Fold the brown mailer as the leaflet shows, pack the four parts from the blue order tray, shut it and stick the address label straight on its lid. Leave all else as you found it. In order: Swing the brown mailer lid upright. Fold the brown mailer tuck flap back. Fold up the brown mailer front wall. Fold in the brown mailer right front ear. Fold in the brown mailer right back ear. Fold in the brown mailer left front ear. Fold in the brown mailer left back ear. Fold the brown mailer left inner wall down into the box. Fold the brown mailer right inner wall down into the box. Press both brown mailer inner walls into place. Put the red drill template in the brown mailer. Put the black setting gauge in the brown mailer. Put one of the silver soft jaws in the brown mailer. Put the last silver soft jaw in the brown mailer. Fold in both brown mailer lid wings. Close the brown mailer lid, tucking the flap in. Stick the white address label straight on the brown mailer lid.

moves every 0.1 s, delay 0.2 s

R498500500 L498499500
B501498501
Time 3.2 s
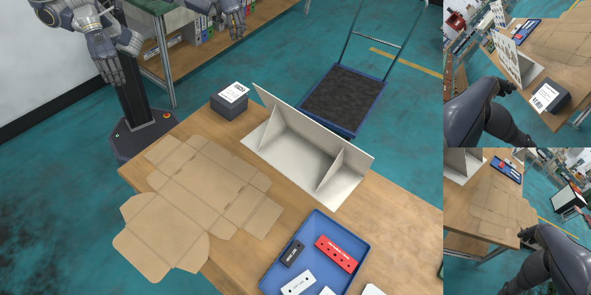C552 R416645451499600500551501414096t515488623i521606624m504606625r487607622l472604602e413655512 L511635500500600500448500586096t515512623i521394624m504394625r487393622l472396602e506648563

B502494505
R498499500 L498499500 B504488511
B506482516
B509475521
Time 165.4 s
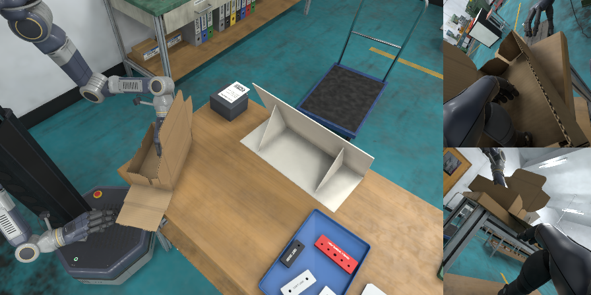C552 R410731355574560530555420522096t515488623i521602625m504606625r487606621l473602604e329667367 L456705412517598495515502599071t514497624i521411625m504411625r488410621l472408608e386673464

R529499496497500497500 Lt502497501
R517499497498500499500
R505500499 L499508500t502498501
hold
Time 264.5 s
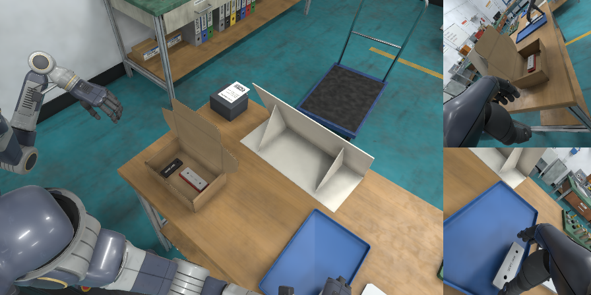C552 R568699284501600501566499575096t515488623i521605624m504606626r487607622l472601604e483664288 L408668419519598501407518531060t515491625i521416625m504416626r488415622l473413609e346671381

R499508500
R499507500
R499507500
R499506499
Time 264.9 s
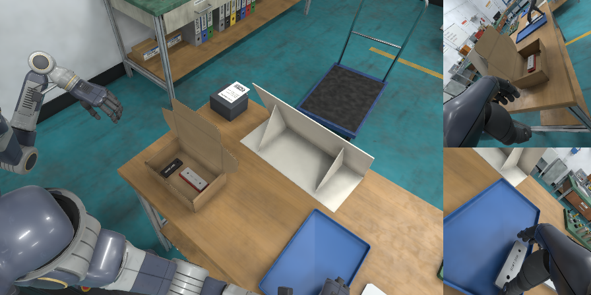C552 R568702284501600501566499575096t515488623i521605624m504606626r487607622l472601604e483664288 L408668419519598501407517531060t515491625i521416625m504416626r488415622l473413609e346671381

R499505499
R499505499
hold
hold
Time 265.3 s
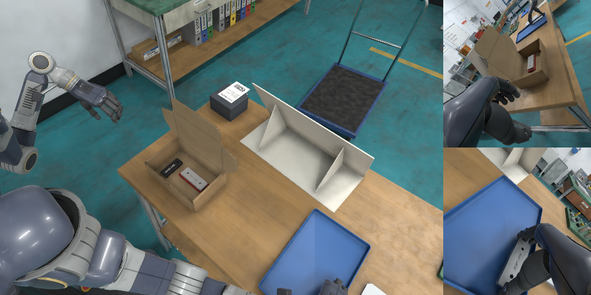C552 R568705284501600501566498575096t515488623i521605624m504606625r487607622l472601604e482664287 L408668419519598501407518531060t515491625i521416625m504416626r488415622l473413609e346671381

R499502500
hold
Rt500504501i500496501m500496500r500496500l500496502
Rt500505501i500495501m500495500r500495500
Ri500495500r500495500
Rt500508501i500500499m500494500r500495500
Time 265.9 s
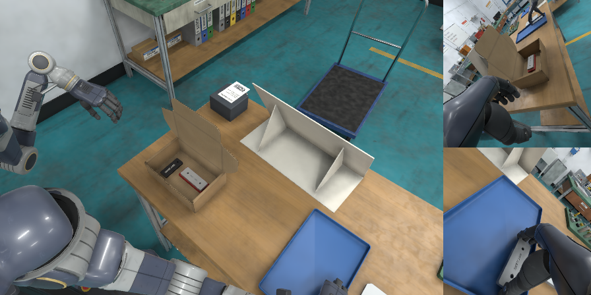C552 R568705284502600501566498575096t515489623i521602626m504606625r488604622l473598605e482664287 L408668419519598501407518531060t515491625i521416625m504416626r488415622l473413609e346671381

Rt501504501m500494501r500495500
Rm500499501r500499500
Rt500503501r500501500
R498501499
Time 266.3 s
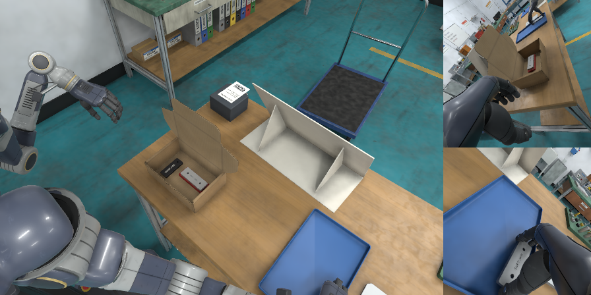C552 R568705284502600501566498575095t515490623i521597627m504603625r487600621l473596607e482664287 L408668419519598501407518531060t515491625i521416625m504416626r488415622l473413609e346671381

R498498500t500511502i500504499m500497500r500498500l499503499
R498494501t501526503i500496501m500492501r500496501
R499490502t501540501i499487502m500487501r500493501
R499488501t501542499i499484502m501483500r501491501
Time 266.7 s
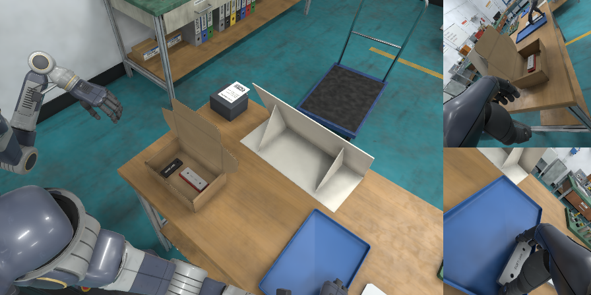C552 R567704284501600501566499575093t515493624i521597627m504604625r487601621l472597606e482665288 L408668419519598501407518531060t515491625i521416625m504416626r488415622l473413609e346671381

R499488501t499538498i499488501m502478500r501491501
R499489501i498494501m503474501r501492501
R499489501i498497501r501491501
R499489500m503473500
